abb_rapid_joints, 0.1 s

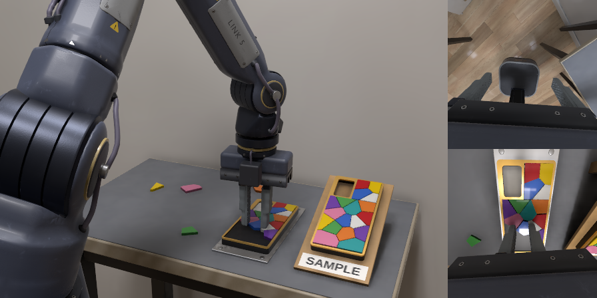R joints 23 28 -48 110 21 34 -39, 237 -532 32, 0 0 -100, -65 -76 0, 22. L joints -39 35 -5 82 -14 75 39, 446 -7 251, 0 0 -100, 0 -100 0, 110. Torso joints 505. Base. Camera -485 -191 437, 88 -35 -33, -37 -93 0
T_ROB_R: MoveAbsJ [22.5,27.6,-48.2,110.0,21.1,33.8,-39.3], vmax, fine, tool0;
T_ROB_R: g_MoveTo 22.5;
T_ROB_L: MoveAbsJ [-38.5,34.8,-5.1,82.4,-14.1,74.9,39.2], vmax, fine, tool0;
T_ROB_L: g_MoveTo 110.0;
Set_torso [505.3];
Set_base [0.0,0.0,0.0];

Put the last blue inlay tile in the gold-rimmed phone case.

T_ROB_R: MoveAbsJ [22.5,27.7,-48.2,109.9,21.1,33.9,-39.2], vmax, fine, tool0;
T_ROB_R: g_MoveTo 36.5;
